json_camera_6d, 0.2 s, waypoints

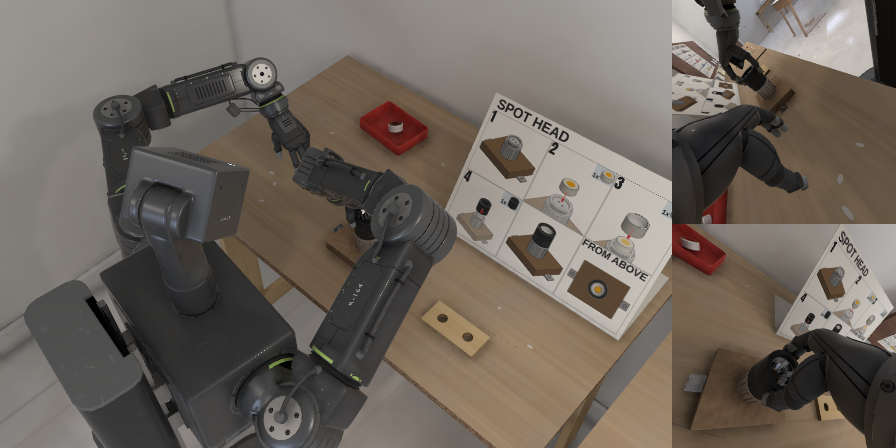R 64 -11 1390, 5 65 76, 95 -27 17, 49, tips 13 8 105, 20 70 105, 5 69 105, -8 36 47, -18 35 42. L -99 -132 1537, 4 66 75, -65 -56 52, 64, tips 12 -1 105, 20 -77 105, 5 -78 105, -8 -34 55, -18 -33 50. Base. Camera 1156, -5 -65 -76
{"right": {"position": [0.064, -0.011, 1.390], "rotation": [-0.315, -0.709, 0.631, 0.948, -0.270, 0.170], "gripper": 0.049, "thumb": [0.013, 0.008, 0.105], "index": [0.020, 0.070, 0.105], "middle": [0.005, 0.069, 0.105], "ring": [-0.008, 0.036, 0.047], "little": [-0.018, 0.035, 0.042]}, "left": {"position": [-0.099, -0.132, 1.537], "rotation": [-0.763, 0.509, -0.399, -0.645, -0.556, 0.524], "gripper": 0.064, "thumb": [0.012, -0.001, 0.105], "index": [0.020, -0.077, 0.105], "middle": [0.005, -0.078, 0.105], "ring": [-0.008, -0.034, 0.055], "little": [-0.018, -0.033, 0.050]}, "base": [0.000, 0.000, 0.000]}

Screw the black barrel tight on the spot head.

{"right": {"position": [0.064, -0.010, 1.390], "rotation": [-0.397, -0.682, 0.614, 0.917, -0.331, 0.225], "gripper": 0.050, "thumb": [0.013, 0.007, 0.105], "index": [0.020, 0.072, 0.105], "middle": [0.005, 0.071, 0.105], "ring": [-0.008, 0.036, 0.047], "little": [-0.018, 0.035, 0.042]}, "left": {"position": [-0.099, -0.132, 1.537], "rotation": [-0.762, 0.509, -0.400, -0.646, -0.556, 0.524], "gripper": 0.064, "thumb": [0.012, -0.001, 0.105], "index": [0.020, -0.077, 0.105], "middle": [0.005, -0.078, 0.105], "ring": [-0.008, -0.034, 0.056], "little": [-0.018, -0.033, 0.049]}, "base": [0.000, 0.000, 0.000]}
